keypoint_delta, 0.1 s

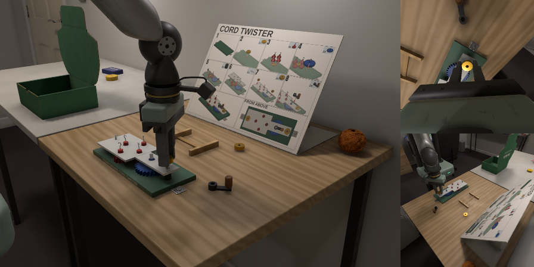R -72 321 661, 0 100 0, -25 0 -97, 25. Camera 383, -1 38 93, 100 2 0

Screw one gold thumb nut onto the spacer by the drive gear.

R500505500494500476506500524
